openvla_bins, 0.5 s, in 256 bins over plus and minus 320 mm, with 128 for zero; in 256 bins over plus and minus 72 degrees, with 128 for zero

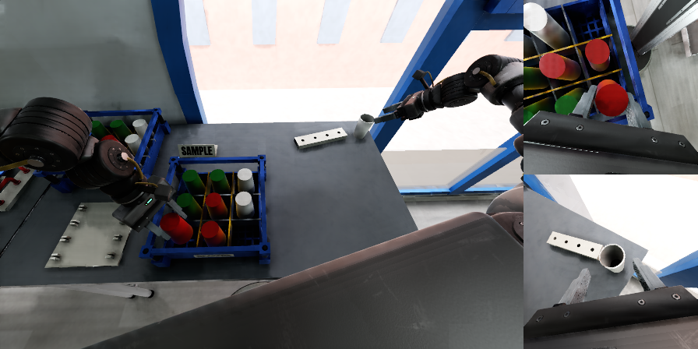R 451 -222 739, -51 8 86, 68 -58 46, 76. L -218 124 488, 30 68 67, -47 72 -51, 49. Base. Head -17 54. Camera 1451, 0 -58 -81

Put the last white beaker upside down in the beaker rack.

128 129 132 129 129 128 176 128 128 128 128 128 128 90 128 128 128 128 128
